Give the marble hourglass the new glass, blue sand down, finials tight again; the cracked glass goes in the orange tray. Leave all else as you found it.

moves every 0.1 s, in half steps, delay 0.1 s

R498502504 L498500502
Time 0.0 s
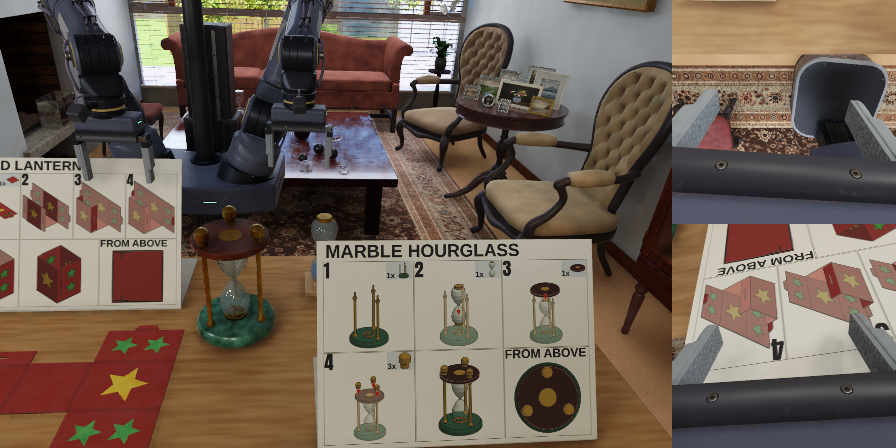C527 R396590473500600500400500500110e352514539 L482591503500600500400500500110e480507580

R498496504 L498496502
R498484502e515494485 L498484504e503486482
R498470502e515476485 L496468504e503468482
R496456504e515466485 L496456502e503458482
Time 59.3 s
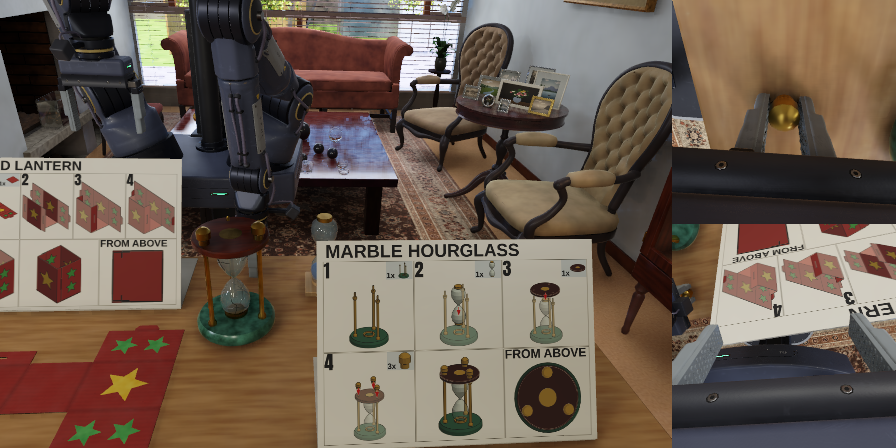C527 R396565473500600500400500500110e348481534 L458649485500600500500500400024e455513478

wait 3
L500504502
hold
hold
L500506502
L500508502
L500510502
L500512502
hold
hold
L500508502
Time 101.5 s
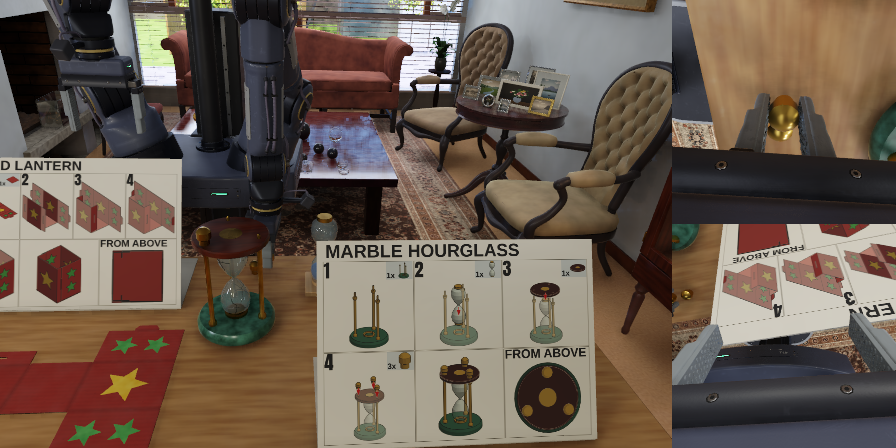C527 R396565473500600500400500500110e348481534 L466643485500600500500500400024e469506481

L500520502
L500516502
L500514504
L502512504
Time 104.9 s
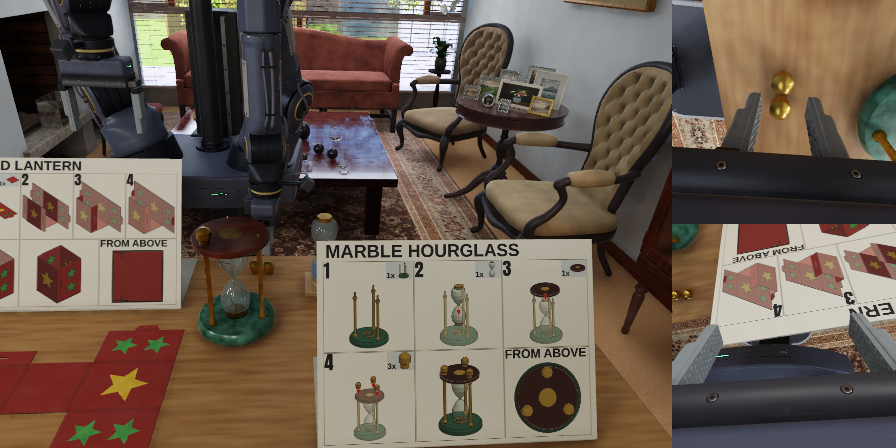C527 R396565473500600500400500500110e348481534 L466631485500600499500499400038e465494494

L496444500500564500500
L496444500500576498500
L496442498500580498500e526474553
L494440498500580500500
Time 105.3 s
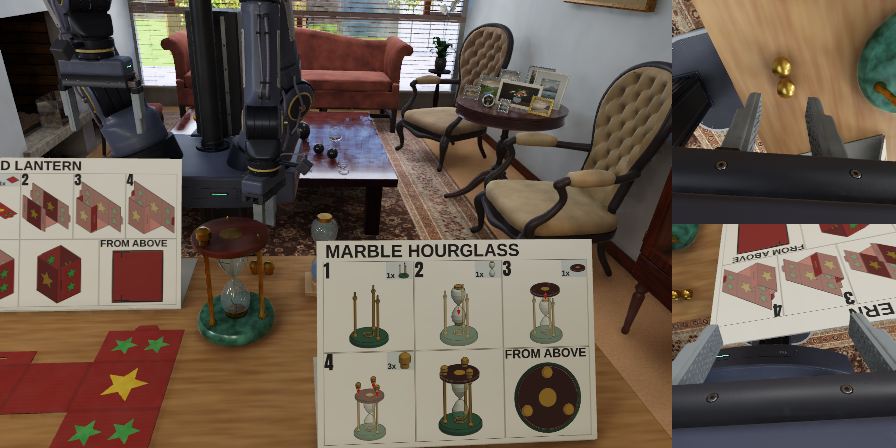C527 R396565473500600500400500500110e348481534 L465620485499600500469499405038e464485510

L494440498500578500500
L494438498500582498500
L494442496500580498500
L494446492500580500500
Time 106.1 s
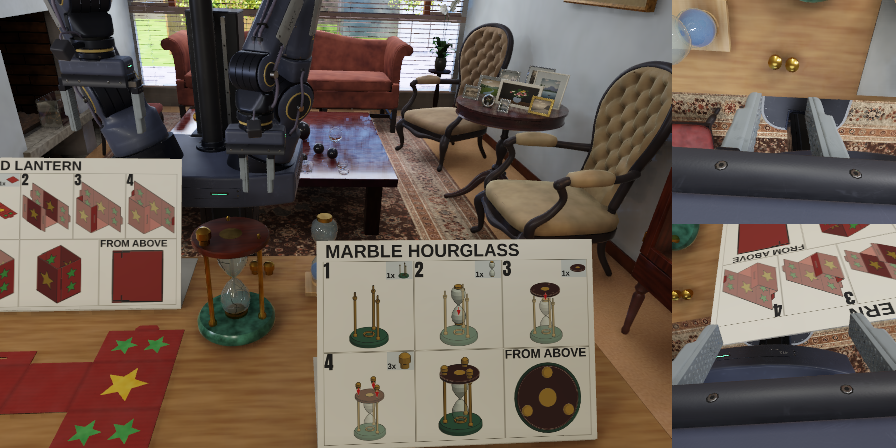C527 R396565473500600500400500500110e348481534 L462595480499600500400499502038e486480533

L489480468500576500500
L487482464500576500500
L485482461500576500500
L487484464500576500500
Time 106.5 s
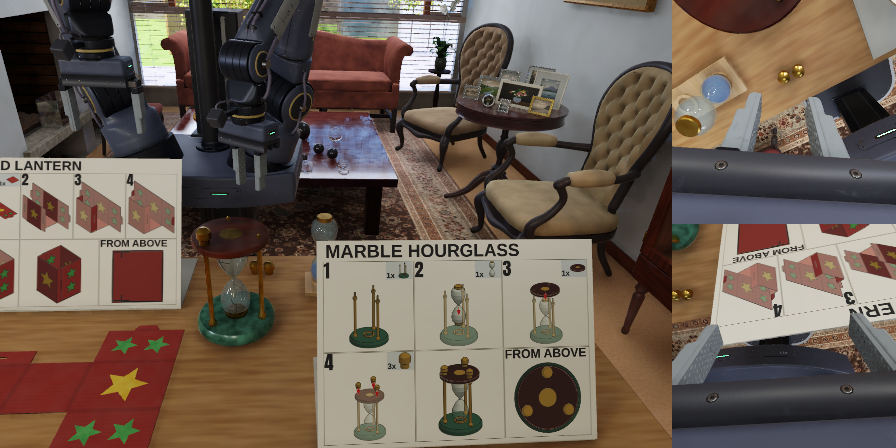C527 R396565473500600500400500500110e348481534 L460591473499600501414499551038e486480530

L487484464498578500500
L487486462498578500500e474510447
L487490460500578500500
L487494460500574500500
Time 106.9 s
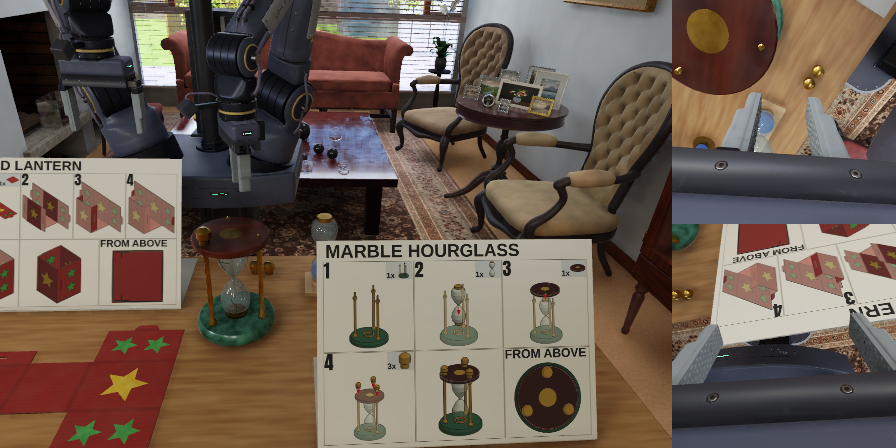C527 R396565473500600500400500500110e348481534 L457586463500600501462499593038e484481524

L487496462498574500500
L485498463498574500500
L485500463500574500500
L485502459500574500500
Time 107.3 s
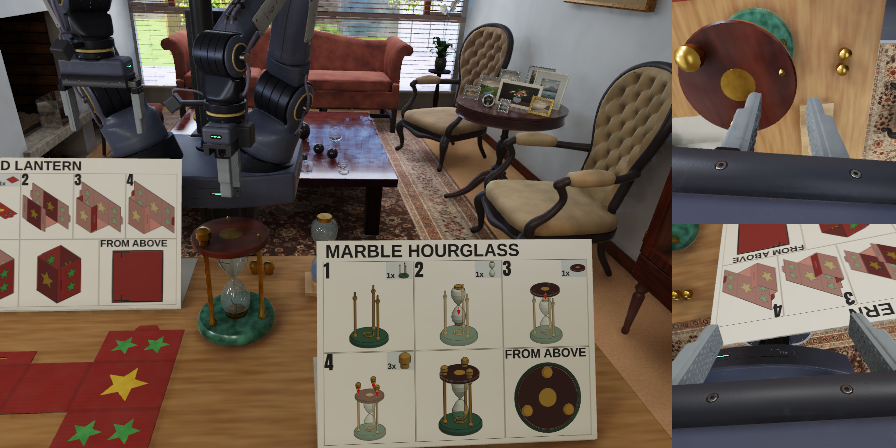C527 R396565473500600500400500500110e348481534 L454585454500600501516499599038e483483517

L485504461498572500500
L485504463498574500500
L487504464500572500500
L487506462500572500500
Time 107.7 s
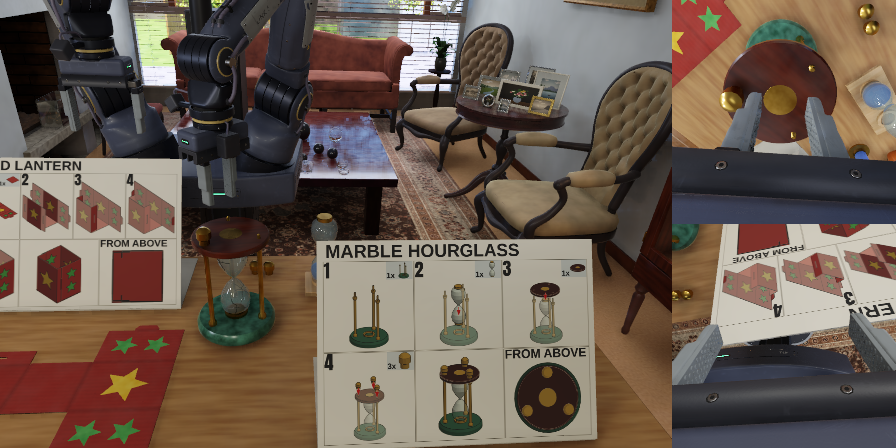C527 R396565473500600500400500500110e348481534 L451586445501600500566499575038e482486509

L487508464500572500500
L489508468498574502500e490534442
L491508474498572502500
L491510482498574500500
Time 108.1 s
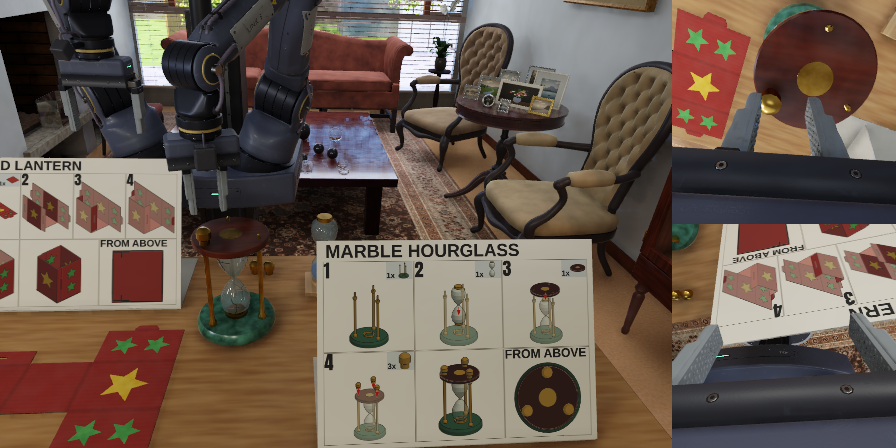C527 R396565473500600500400500500110e348481534 L448587436501600501595499530038e482491501

L494514488500574500500
L496514494500572500500
L498516498500568500500
L500510502500542500500
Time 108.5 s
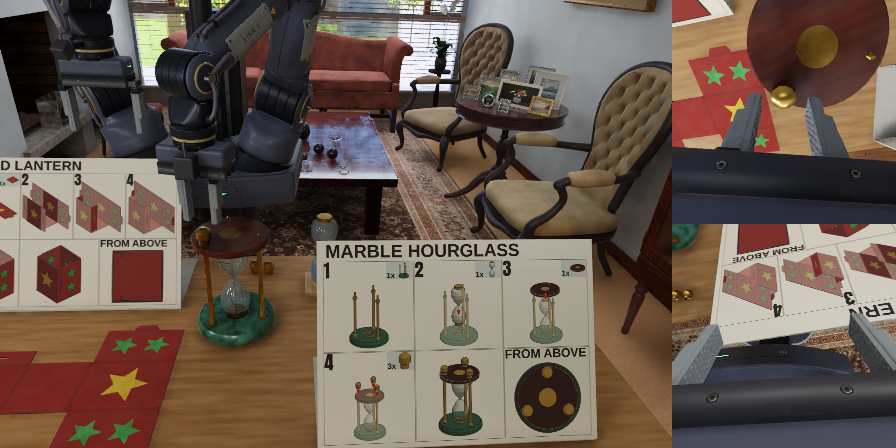C527 R396565473500600500400500500110e348481534 L447590433501600500597500475038e484494496

hold
hold
hold
hold
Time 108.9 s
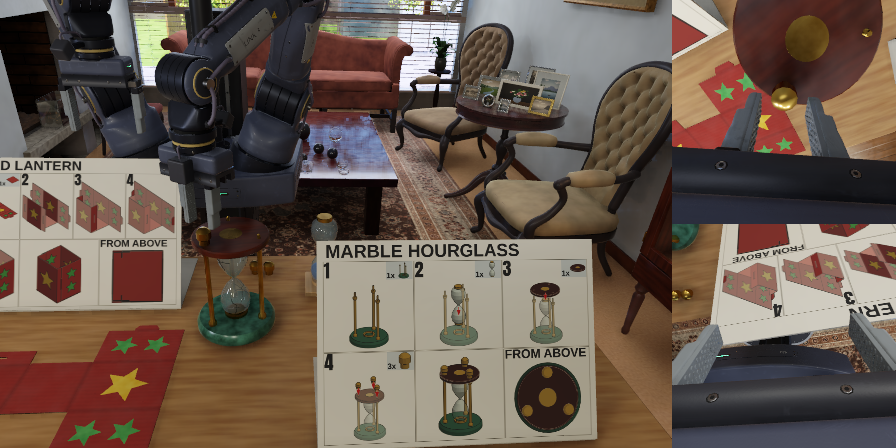C527 R396565473500600500400500500110e348481534 L447591432501600500591500458038e485495495

hold
L498500504
hold
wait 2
L500512504e501524470
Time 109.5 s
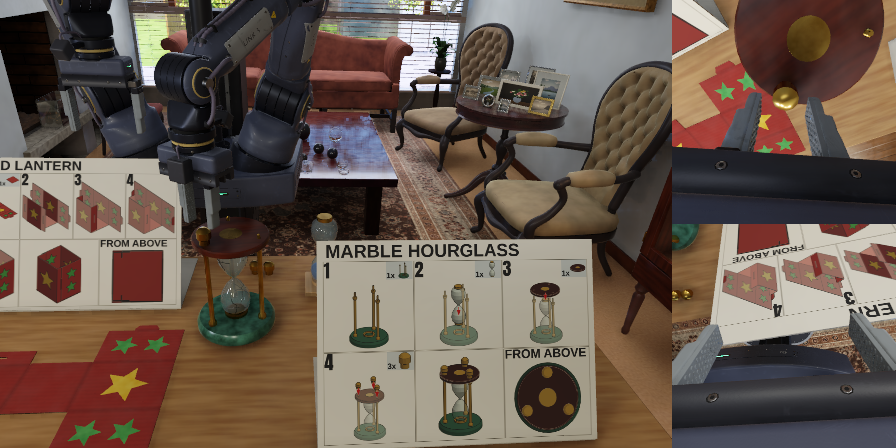C527 R396565473500600500400500500110e348481534 L447591433501600500591500458038e485495495

L502524502498496500500
L502530502e501532462
L502530502500496500500
L502530502500496500500
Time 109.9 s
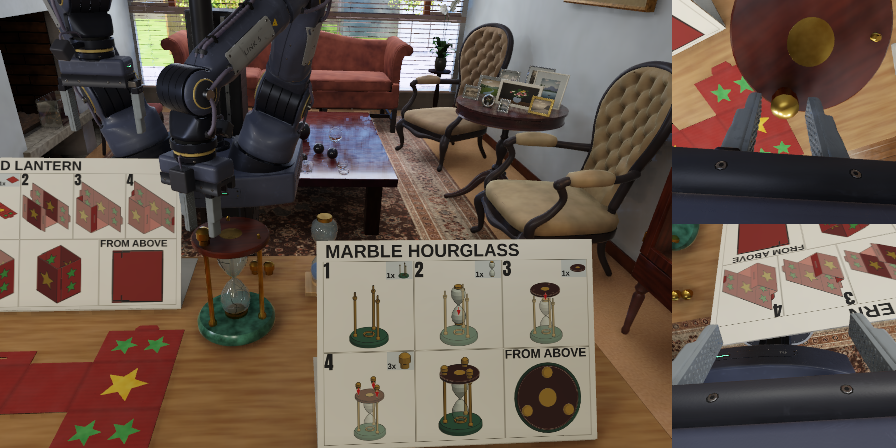C527 R396565473500600500400500500110e348481534 L447595432501600500591499460038e486497493

L500526502500496500500
L500518502500496500500
hold
hold
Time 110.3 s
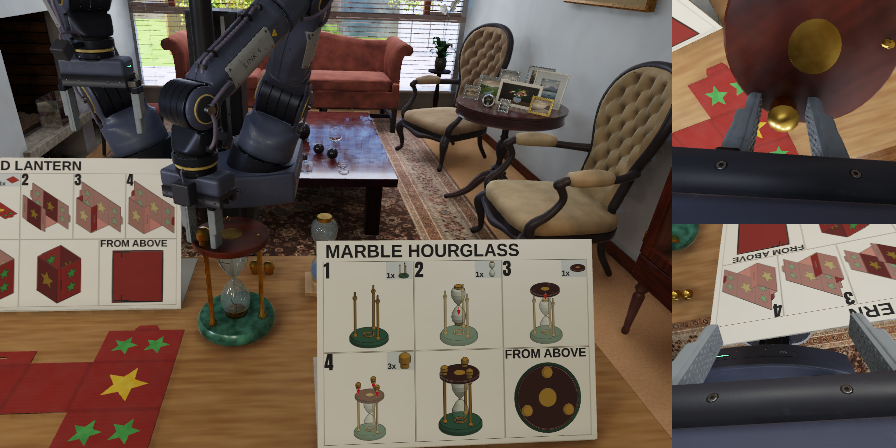C527 R396565473500600500400500500110e348481534 L447600432501600500593500462038e486499491

L500500504500500500462
hold
hold
hold
hold
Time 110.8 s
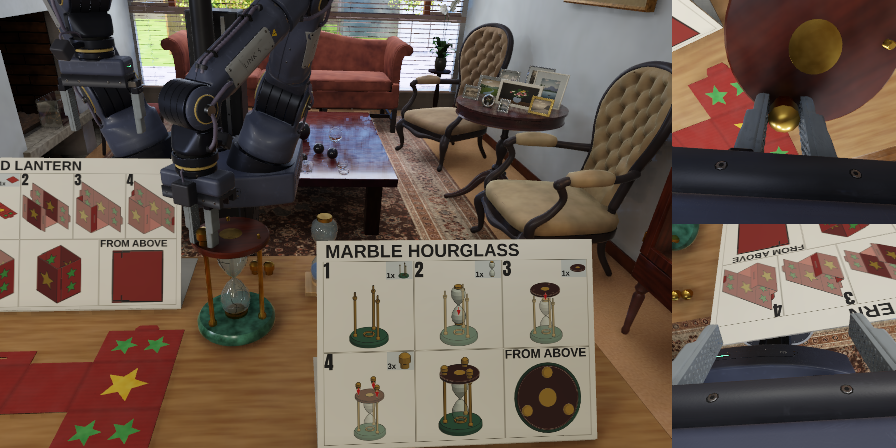C527 R396565473500600500400500500110e348481534 L447600432500600500593500462024e486499491

hold
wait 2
L502500502498486500500
L500500502498470500500
L500498502500452500500
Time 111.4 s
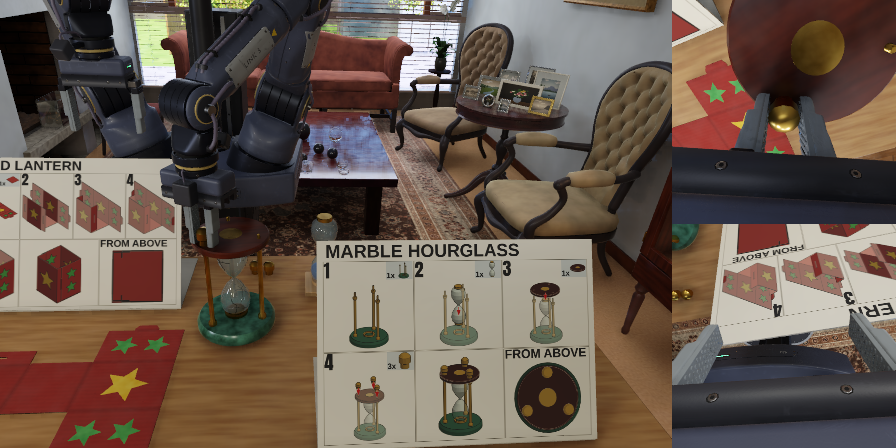C527 R396565473500600500400500500110e348481534 L447600432500600500595500469024e486499491

L500498502500438500500
L500498502500432500500
L500498502500430500500
L500498502500432500500
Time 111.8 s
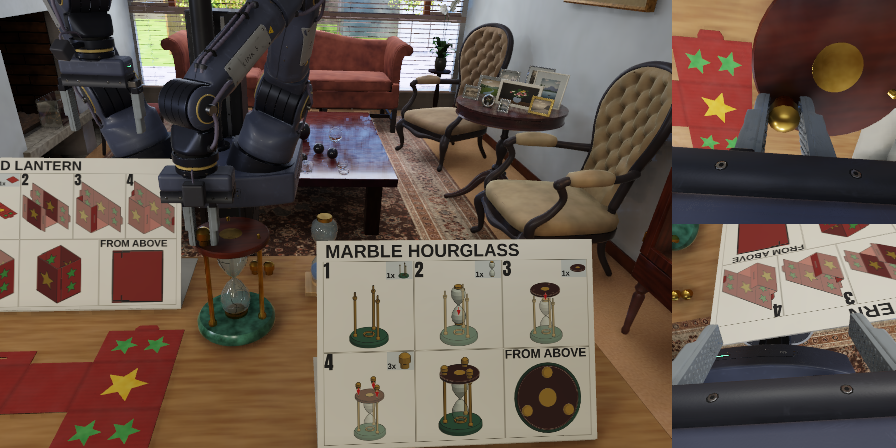C527 R396565473500600500400500500110e348481534 L447600432500600500599500514024e483498492

L500500504500430500500
L500500502500430500500
L500498502500430500500
L500498502500432500500
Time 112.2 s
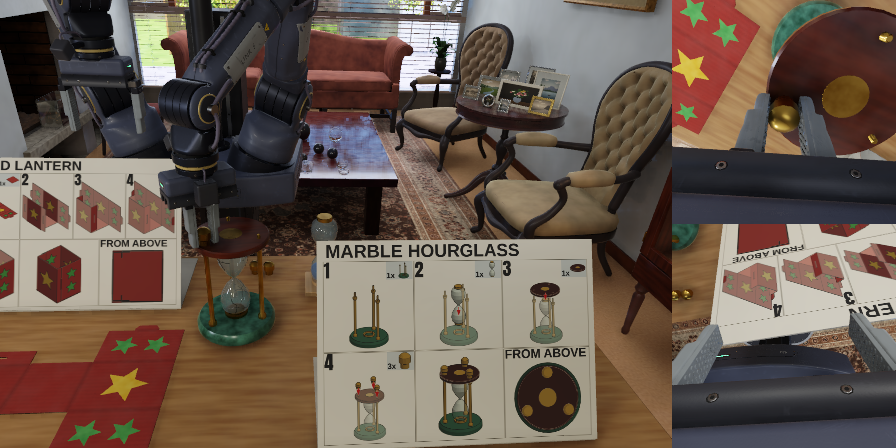C527 R396565473500600500400500500110e348481534 L447600432500600500583500556024e479496493

L500498502500434498500
L502498502500432498500
L502500502500432500500
L502498502500432500500
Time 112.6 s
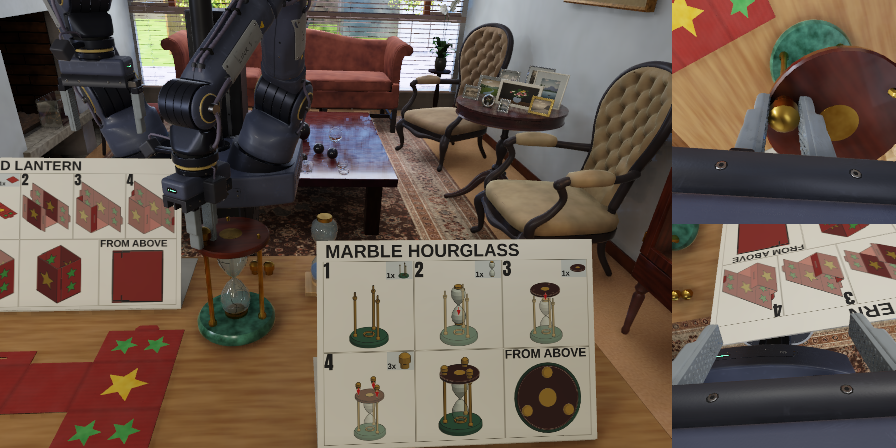C527 R396565473500600500400500500110e348481534 L447600432500600501538500592024e475495494

L502498502500430498500
L502500502500430498500
L502500504500432500500
L502500504500432500500
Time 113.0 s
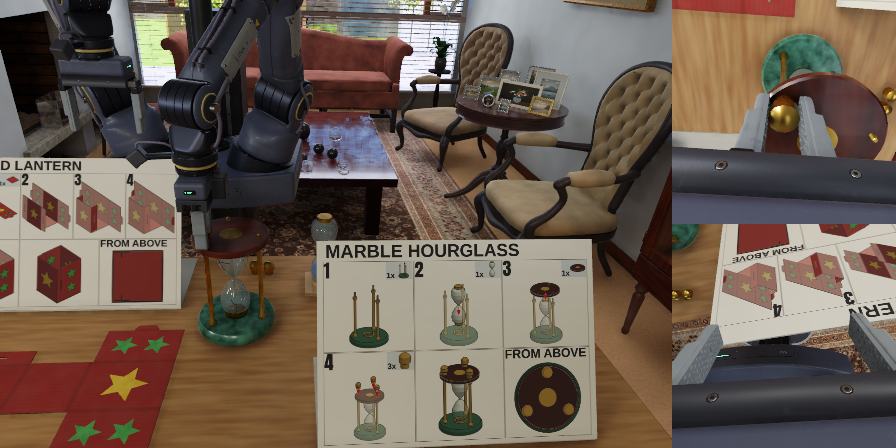C527 R396565473500600500400500500110e348481534 L447600432500600500487499599024e471494495

L502500502500432500500
L502500504500432500500
L500500504500430500500e463516481
L502500504500432500500
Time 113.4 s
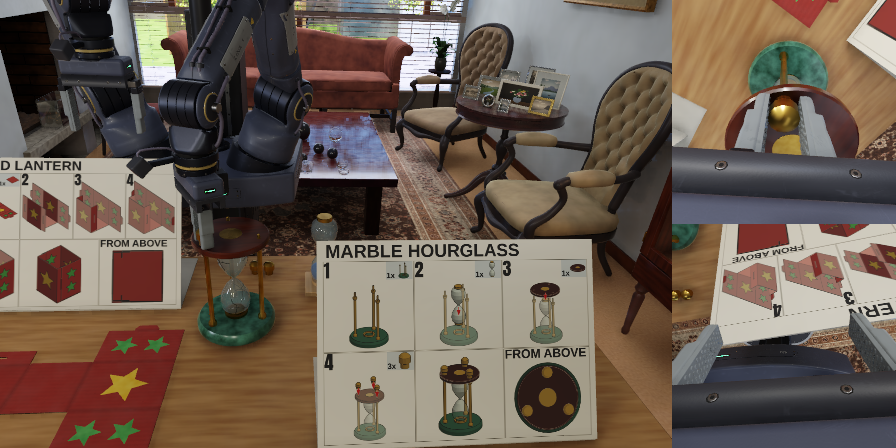C527 R396565473500600500400500500110e348481534 L447600432499600500440499580024e467493496

L502500504500430500500
L502500504500430500500
L502500504500432500500
L502500504500430500500
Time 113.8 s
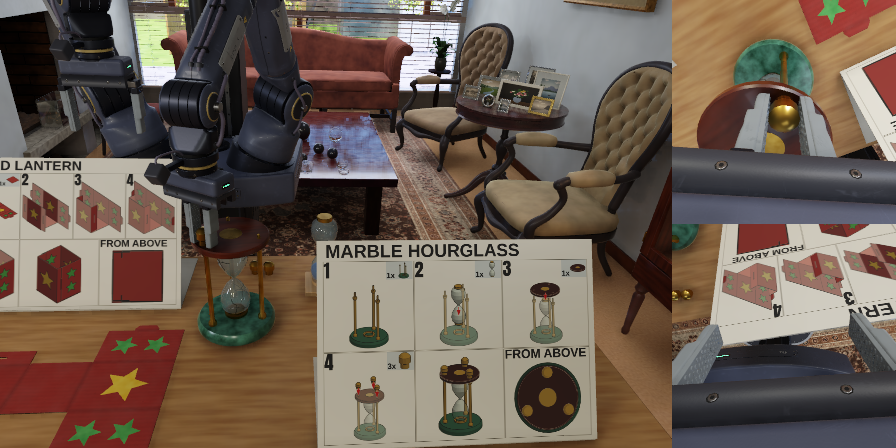C527 R396565473500600500400500500110e348481534 L447600432499600500408499540024e461492497

L502500504500432500500
L502500504500432500500
L502500504502430500500
L502500504502432500500
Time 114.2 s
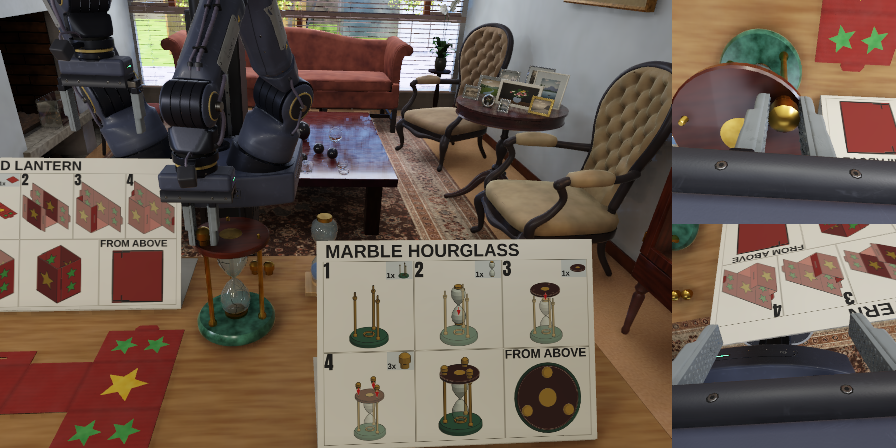C527 R396565473500600500400500500110e348481534 L447600432499600500400499495024e456493498

L502500504500430500500
L502500504500430500500e461524481
L500500504500430500500
L500500504500432500500
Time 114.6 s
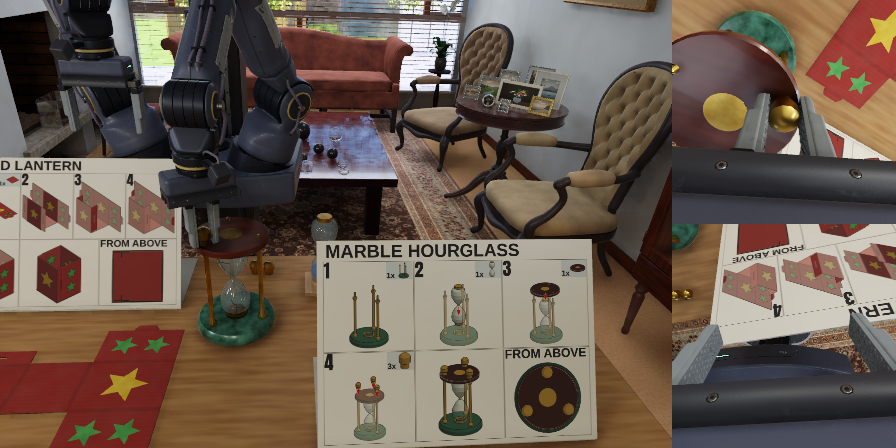C527 R396565473500600500400500500110e348480534 L447600432499600500419499441024e450493499

L500500504500432500500
L500500504500432498500
L500500504500432498500
L500500504500430500500
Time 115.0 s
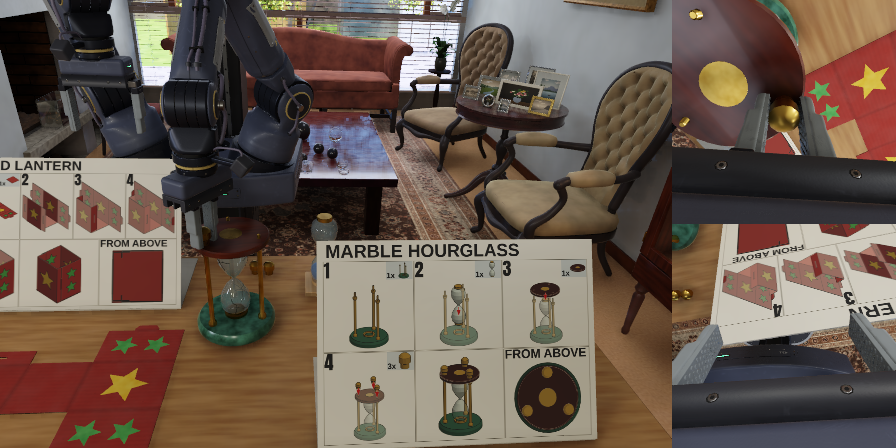C527 R396565473500600500400500500110e348480534 L447600432500600500458500409024e444495500

L500500504500430500500
L500500504500432500500
L500500504500432500500
L502500504500432500500
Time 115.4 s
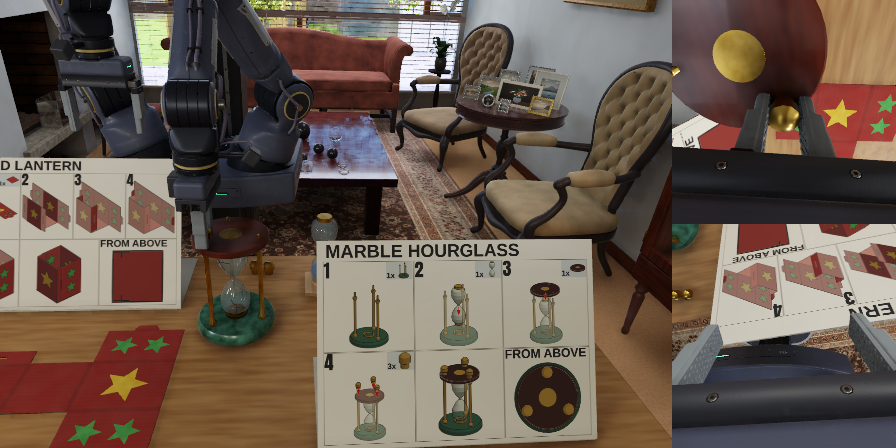C527 R396565473500600500400500500110e348480534 L447600432500600499509500400024e438497501

L502500504500432500500e467538477
L502500504500432500500
L502500504500432500500
L500500504500430500500
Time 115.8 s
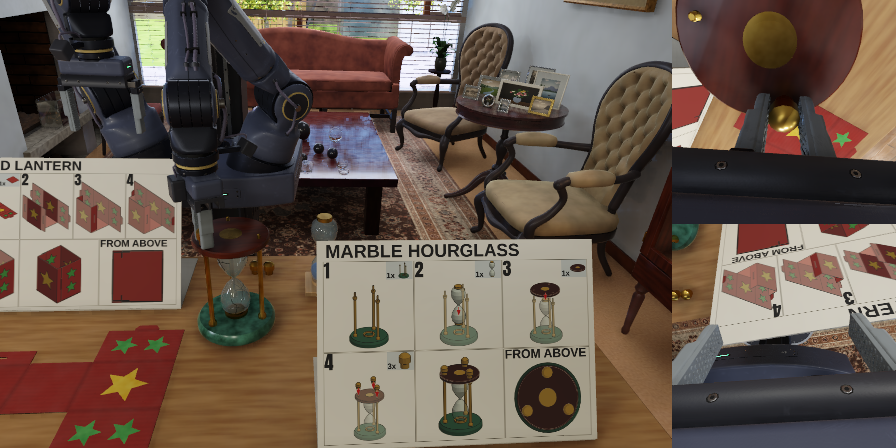C527 R395565473500600500400500500110e348481534 L447600432500600499557500418024e431500502

L500500504500432500500
L500500502500432500500
L500500502500432500500
L500500504500432500500
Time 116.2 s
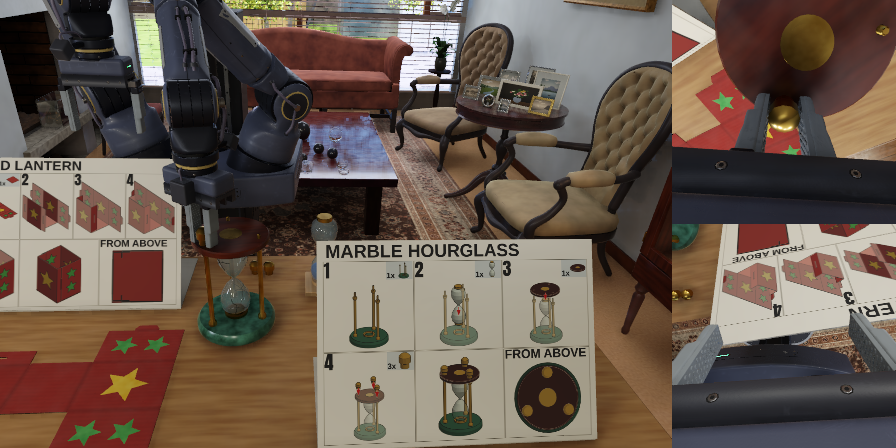C527 R396565473500600500400500500110e348481534 L447600432500600499590500457024e426503502

L502500504500436500500
L502500504500460500500
hold
L502500504500498500500
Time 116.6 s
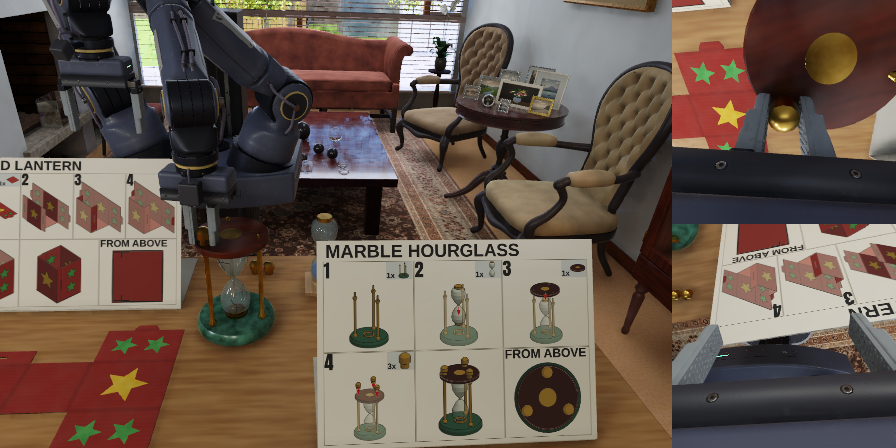C527 R395565473500600500400500500110e348481534 L447600432500600499600500492024e421506503

hold
L500500504500500500515
L500500504500500500512
hold
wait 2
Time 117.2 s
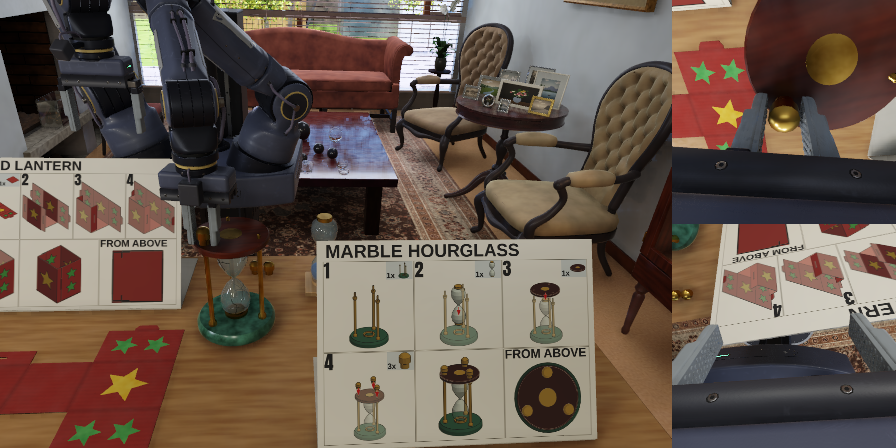C527 R396565473500600500400500500110e348481534 L447600432500600500600500493035e421507503

hold
L502502502500502500500
L502500502500516500500
L502498504500534500500e509514472
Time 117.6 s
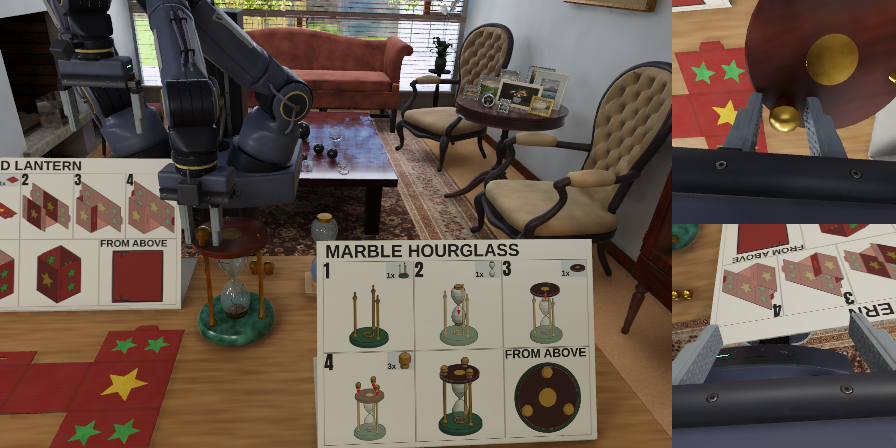C527 R396565473500600500400500500110e348481534 L447600432500600500600500492036e421507503

L502498504500564500500
L500500502500594500500
L502500502500608500500
L502500502500610500500
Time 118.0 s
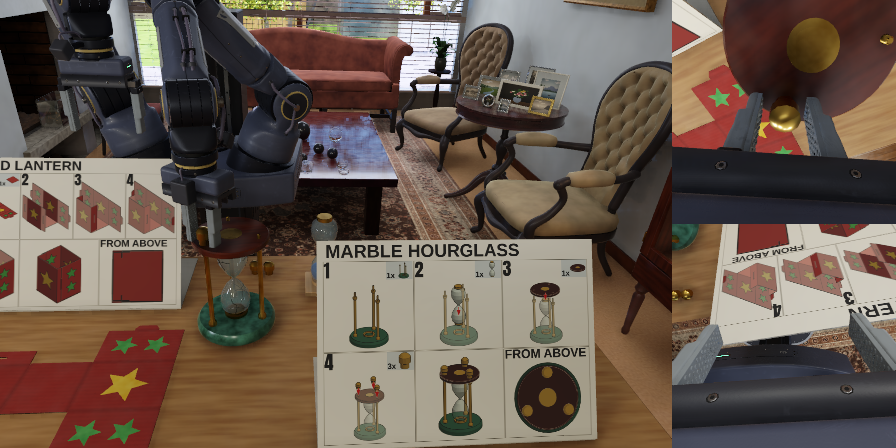C527 R395565473500600500400500500110e348481534 L447599432500600500591500458036e425504502

L502500504500608500500
L500500504498606500500
L502500504498606500500
L502500502500608500500e537504467
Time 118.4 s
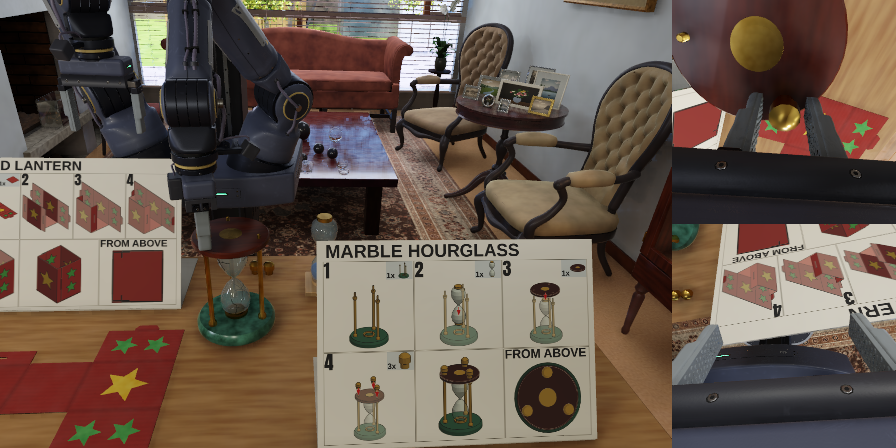C527 R396565473500600500400500500110e348481534 L447599432500600500523500403036e435498502

L502500502502606500500
L500500504500606500500
L500500504500608500500
L500498504500610500500
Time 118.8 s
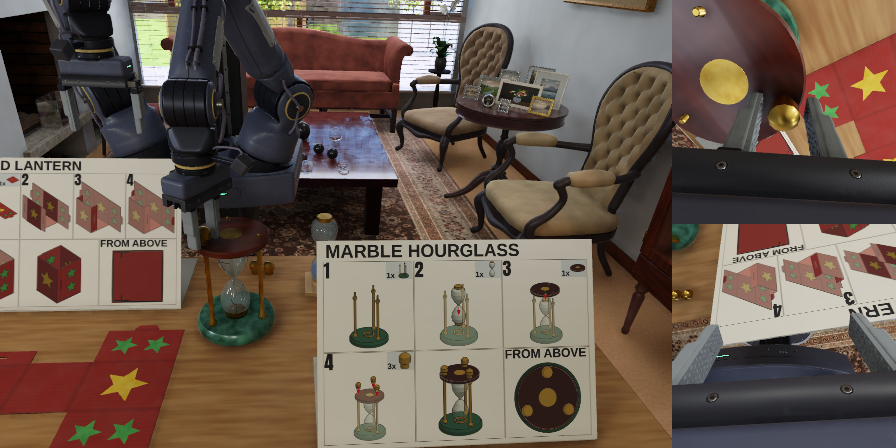C527 R396565473500600500400500500110e348481534 L447599432500600500446500416036e444494500

L502500502500606500500
L502502502500604500500
L502502504500608500500e531516467
L500500504500608500500
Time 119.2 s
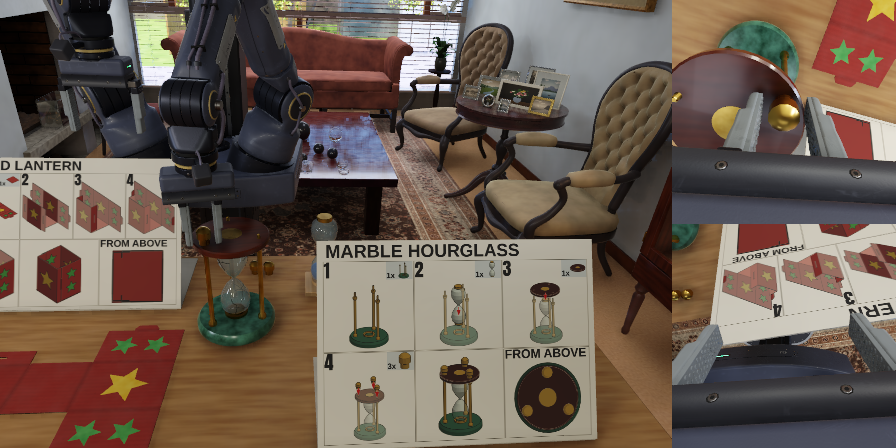C527 R396565473500600500400500500110e348481534 L447599432500600500402500481036e454493498

L500500504500608500500
L502500502500606500500
L502500502500606500500
L500502504500608500500
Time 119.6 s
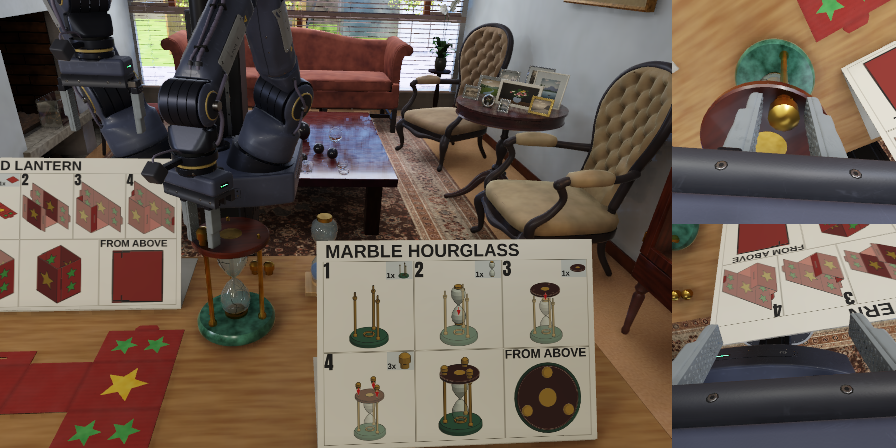C527 R396565473500600500400500500110e348481534 L447599432500600500413500550036e463492497

L500500504500608500500
L500500504500608500500e523524469
L500500502500610500500
L500500504500608500500
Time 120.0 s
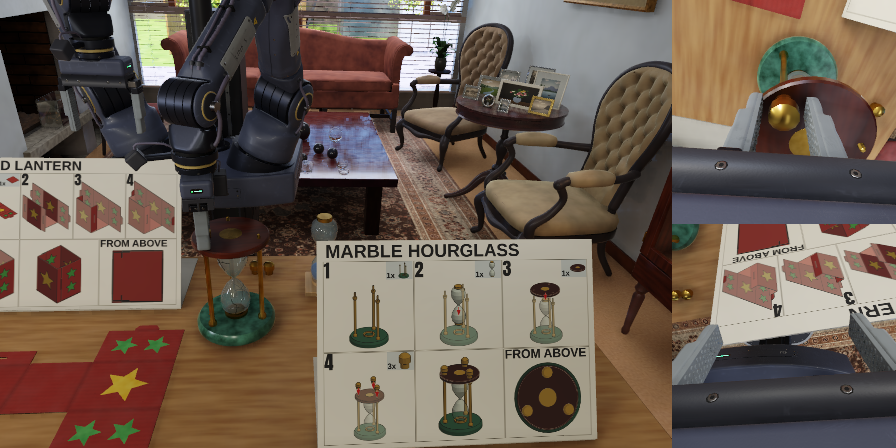C527 R396565473500600500400500500110e348481534 L447599432500600501486499599036e470493495

L502500504500610500500
L502502504500608500500
L500502504500606500500
L500502504500608500500
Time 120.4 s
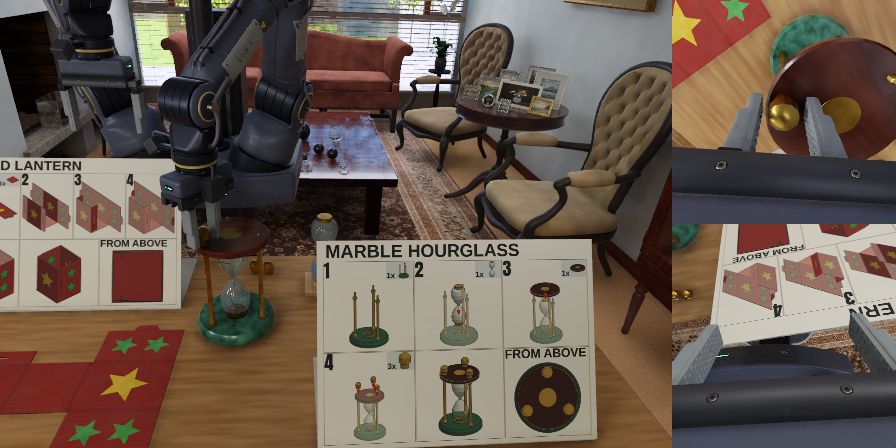C527 R396565473500600500400500500110e348481534 L447599432501600501562499579036e477495493

L500500504500608502500e519528471
L500500502500608502500
L500500502498608500500
L500500504500602500500
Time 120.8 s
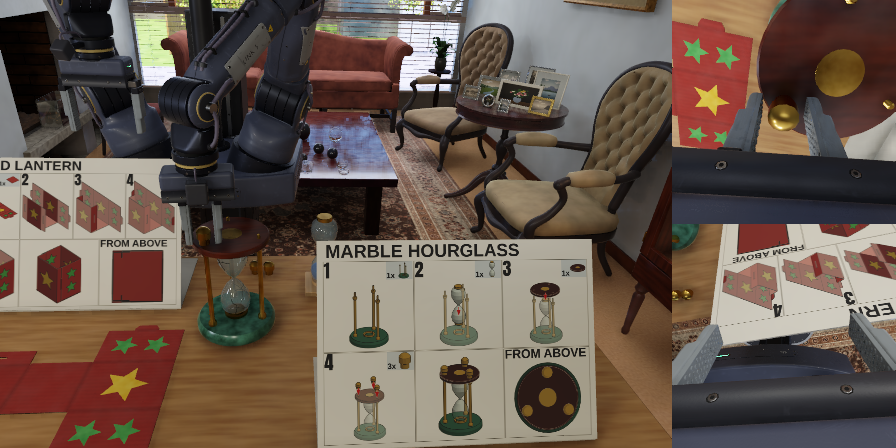C527 R396565473500600500400500500110e348481534 L447599432500600500600500510036e483498492

L500500504500562500500
L500502502500522500500
hold
L500500504500500500464
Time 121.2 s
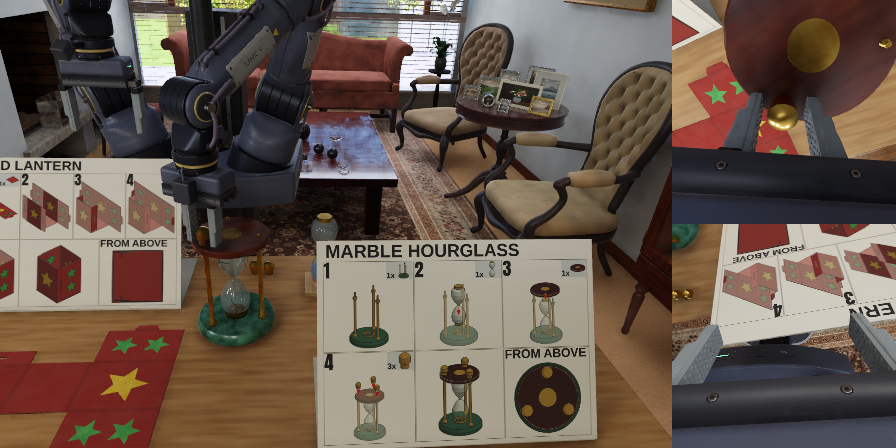C527 R396565473500600500400500500110e348481534 L447599432501600500592499462036e487499491

L500500504
hold
hold
hold
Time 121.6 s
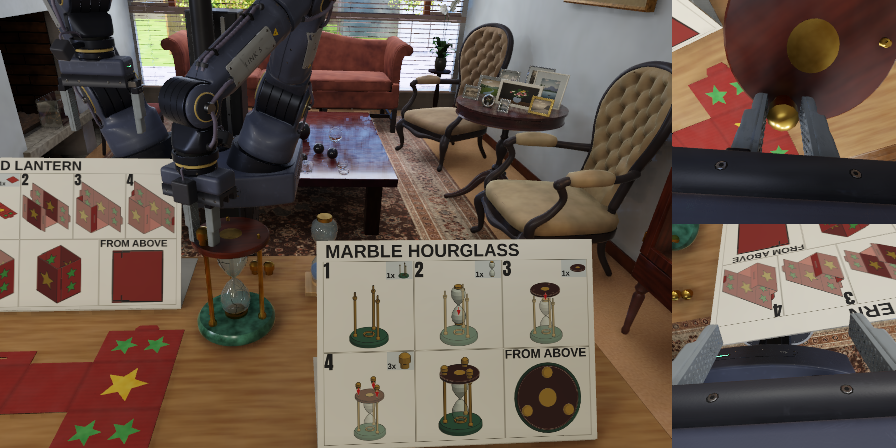C527 R396565473500600500400500500110e348481534 L447599432501600500592499462027e487499491

hold
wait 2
L500500502500484500500
L502500502500468500500
L500500502500452500500
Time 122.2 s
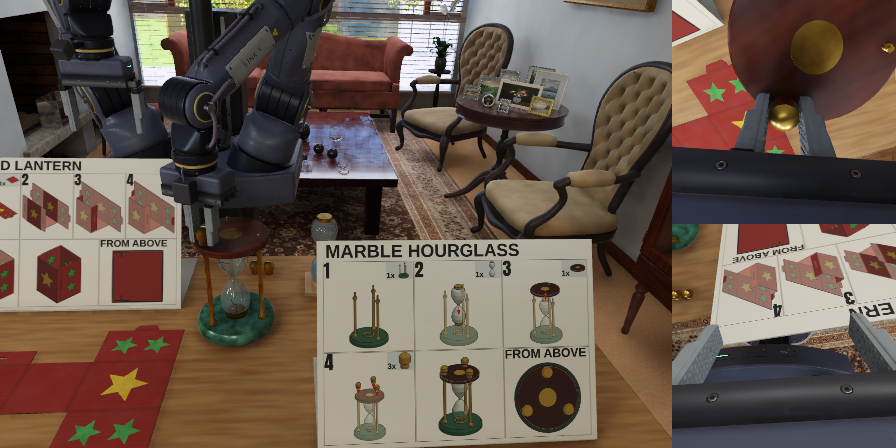C527 R396565473500600500400500500110e348481534 L447599432500600500595500469023e486499491

L500500502500438500500
L500500502500432500500
L500500502500432500500
L502500504500430500500
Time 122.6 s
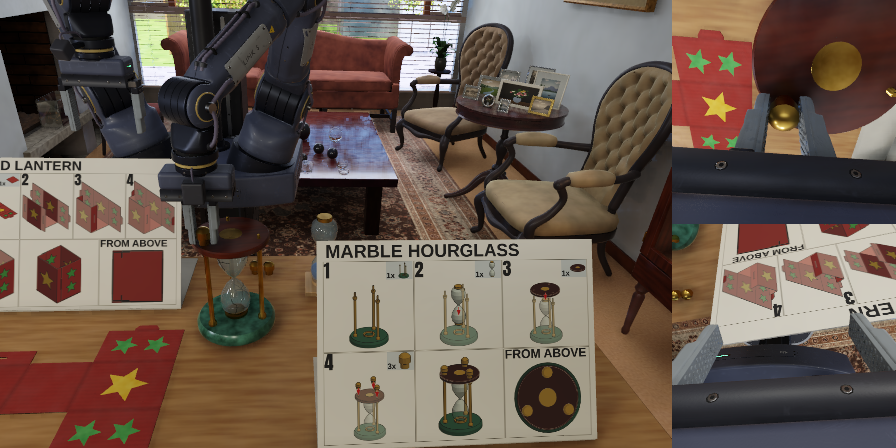C527 R396565473500600500400500500110e348481534 L447599432500600500599500514023e484498492

L502500504500430500500
L502500504500432500500
L502500504500432500500
L502502504500430500500e467510483
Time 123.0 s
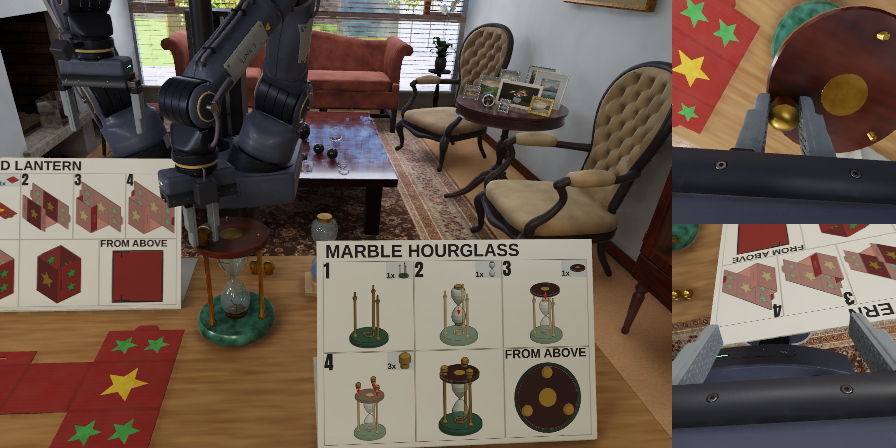C527 R396565473500600500400500500110e348481534 L447599432500600501583500556023e480496493

L502502504500432500500
L502502504500430498500
L502502504500430498500
L502502504500430498500
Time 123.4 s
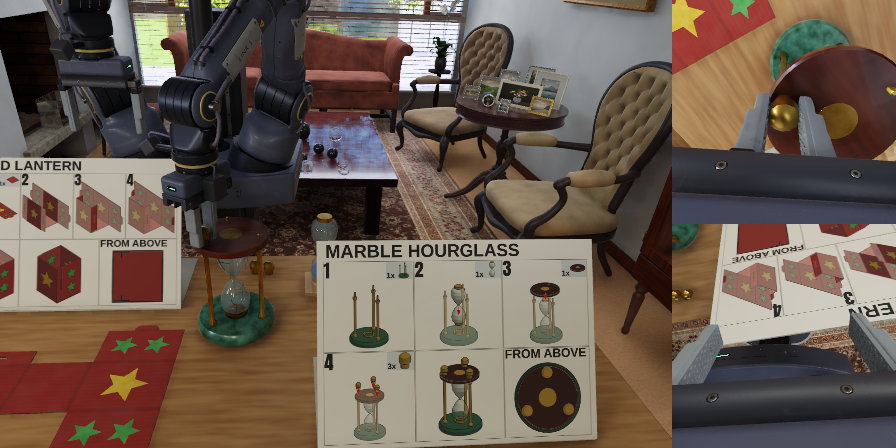C527 R396565473500600500400500500110e348481534 L447599432500600501539500592023e475495494

L502502504500430498500
L502502504500430498500
L502502504500430500500
L502502504500430500500
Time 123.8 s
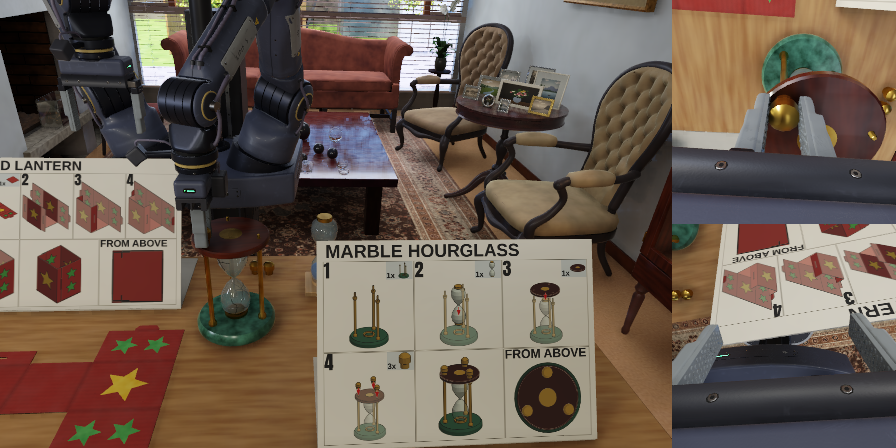C527 R396565473500600500400500500110e348481534 L447599432500600500488500599023e471493495

L502502504500430500500
L502502504500432500500
L502502504500430500500
L502502504500432500500
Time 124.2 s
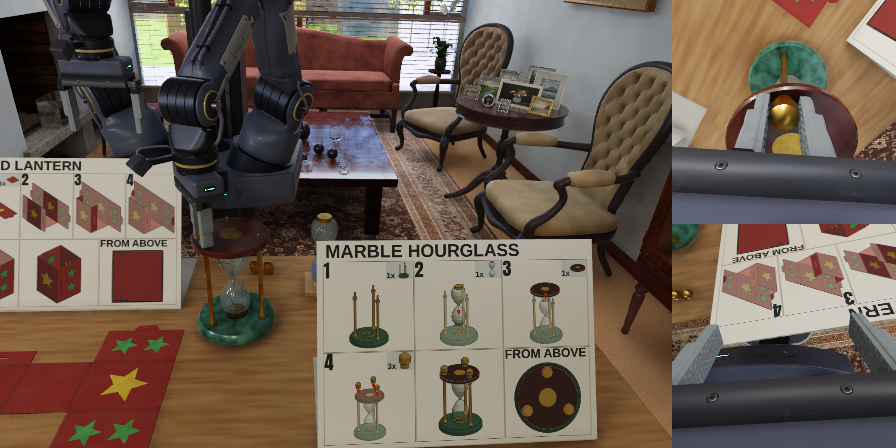C527 R396565473500600500400500500110e348481534 L447599432499600500440500580023e467493496

L502502504500432500500
L502502504500432500500
L500502504500430500500e461518479
L500502504500432500500
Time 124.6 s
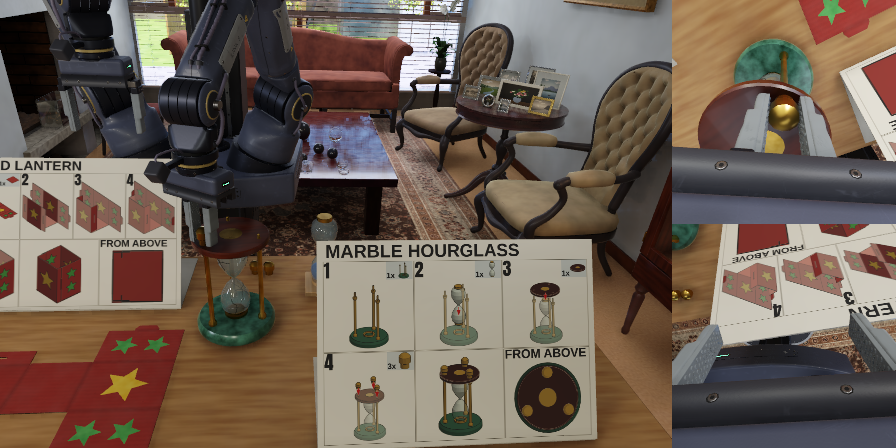C527 R396565473500600500400500500110e348481534 L447599432499600500408500539023e462492497

L500502504500432500500
L500502506500432500500
L500502506500432500500
L500502506500432500500
